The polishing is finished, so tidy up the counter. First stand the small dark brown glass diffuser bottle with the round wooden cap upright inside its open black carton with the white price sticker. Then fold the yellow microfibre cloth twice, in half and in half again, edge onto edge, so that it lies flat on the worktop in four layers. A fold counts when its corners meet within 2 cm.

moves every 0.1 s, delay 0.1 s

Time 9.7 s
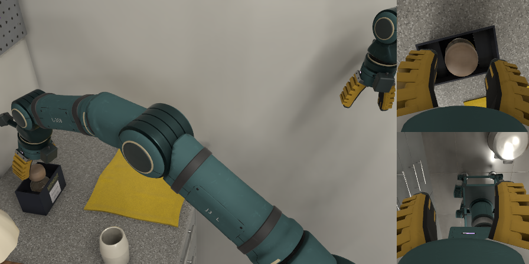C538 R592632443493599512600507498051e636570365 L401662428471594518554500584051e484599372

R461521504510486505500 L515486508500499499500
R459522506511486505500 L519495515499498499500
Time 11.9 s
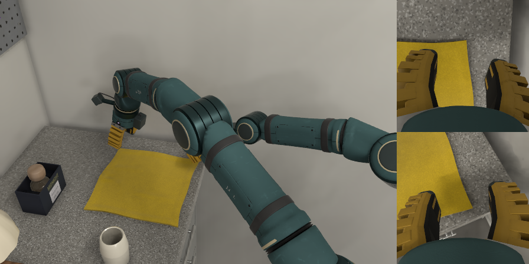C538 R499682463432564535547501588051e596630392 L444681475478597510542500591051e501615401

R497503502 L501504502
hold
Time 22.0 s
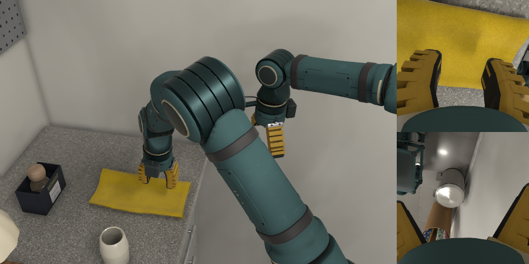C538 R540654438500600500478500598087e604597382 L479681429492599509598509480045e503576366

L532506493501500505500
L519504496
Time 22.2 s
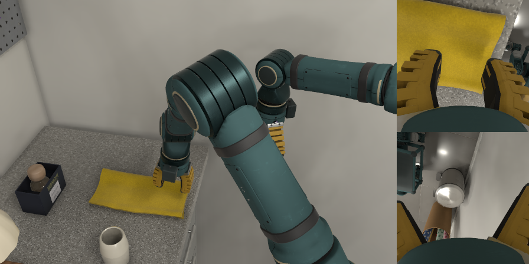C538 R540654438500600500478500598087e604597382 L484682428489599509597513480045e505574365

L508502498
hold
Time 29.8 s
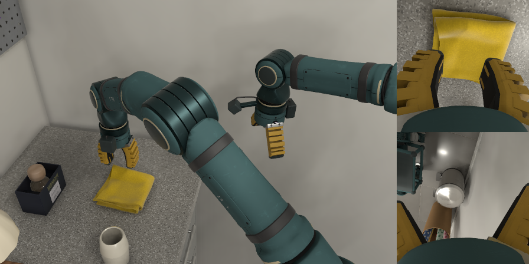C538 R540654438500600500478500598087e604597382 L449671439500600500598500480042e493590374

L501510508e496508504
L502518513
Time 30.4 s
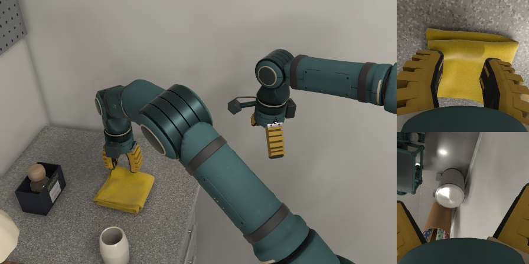C538 R540654438500600500478500598087e604597382 L450682444500600500598500480042e490598380

L500520500
L500515500
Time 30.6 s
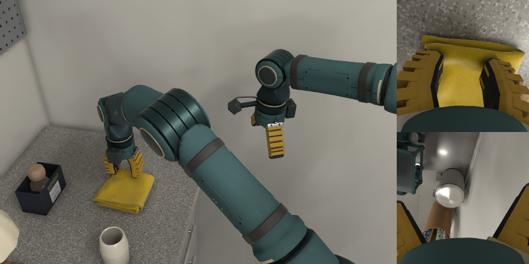C538 R540654438500600500478499598087e604597382 L450686444500600500598500480042e489599380

hold
L500500499
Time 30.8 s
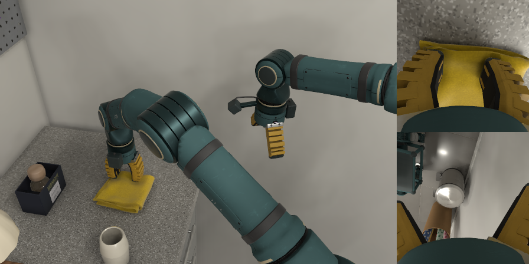C538 R540654438500600500478499598087e604597382 L450690444500600500598500480041e489601381

L500489499
L500476498
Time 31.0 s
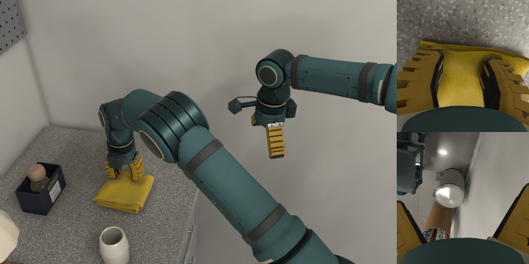C538 R540654438500600500478499598087e604597382 L450689444500600500598500480041e489600380

L500462495500499500500
L500455487500496500500
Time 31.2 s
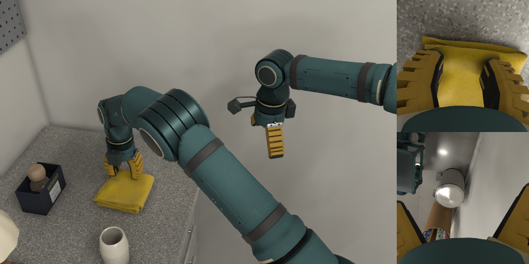C538 R540654438500600500478500598087e604597382 L450683444500600500598500480041e491596378

L500457476500492500500
L499461467500488500500
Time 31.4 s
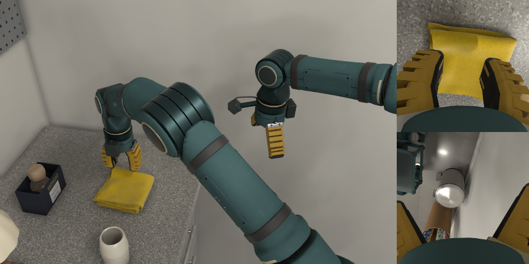C538 R540654438500600500478500598087e604597382 L450673441500600500599500484042e493589374

L499464462500487500500
L500466463499487500500
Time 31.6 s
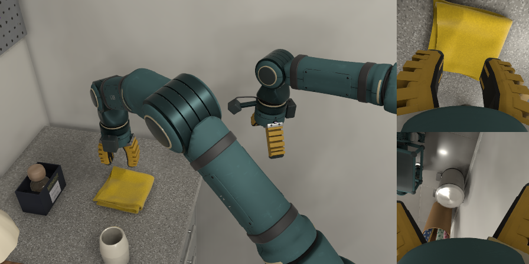C538 R540654438500600500478500598087e604597382 L450667435500600500600500490042e494586371

L500473469499490499500
L500481478500493499500
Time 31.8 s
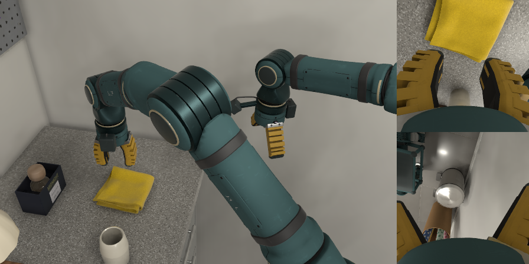C538 R540654438500600500478500598087e604597382 L450659426499600500600501502042e498577362

L499491489
L499498497499499500500
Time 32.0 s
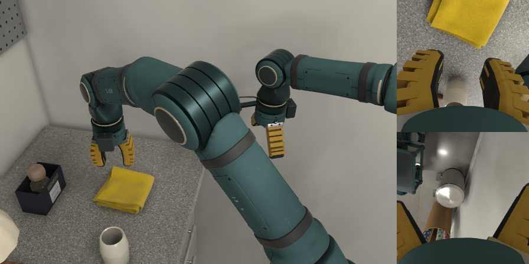C538 R540654438500600500478500598087e604597382 L450656422500600500600500505042e499576361

hold
hold
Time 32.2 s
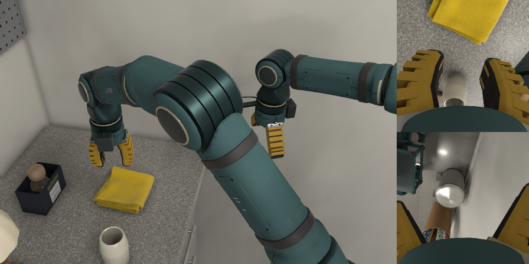C538 R540654438500600500478500598087e604597382 L450655422500600500600500506042e499576360

hold
hold
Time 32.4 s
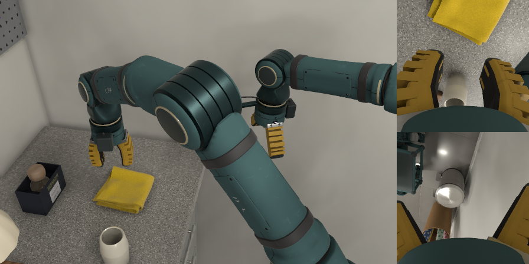C538 R540654438500600500478500598087e604597382 L450655422500600500600500506042e499576360

hold
hold
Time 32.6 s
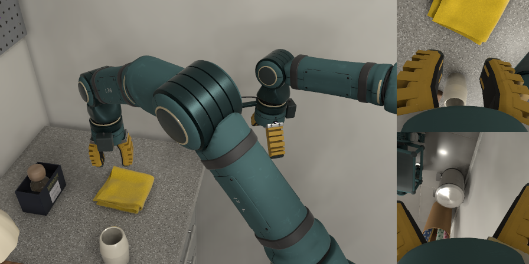C538 R540654438500600500478500598087e604597382 L450655422500600500600500506042e499576360

hold
hold
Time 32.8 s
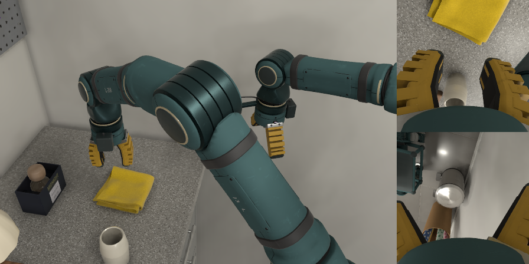C538 R540654438500600500478500598087e604597382 L450655422500600500600500506042e499576360

hold
hold
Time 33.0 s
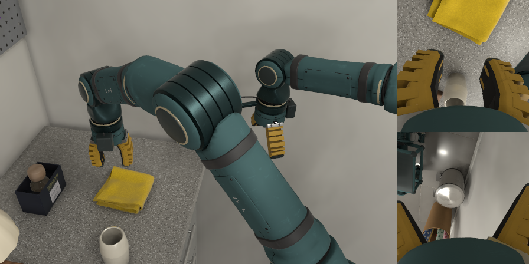C538 R540654438500600500478500598087e604597382 L450655422500600500600500506042e499576360

done
